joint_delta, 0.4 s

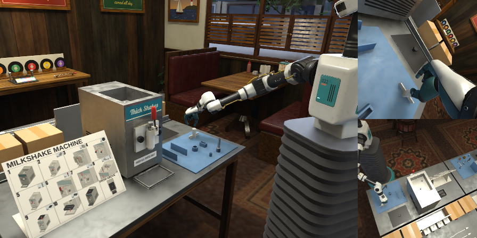R joints -19 64 73 29 -39 49, 309 -730 116, -11 -17 -98, 74 -68 3, 19, tips 15 23 124, 16 70 125, 6 43 74, -10 40 66, -21 39 60. Torso joints 456. Base. Camera 945 701 759, -33 -87 -36, -94 35 3

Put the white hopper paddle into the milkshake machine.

R486509467523515457500t500500500i500500500m500500500r500500499l500500500 B500500500
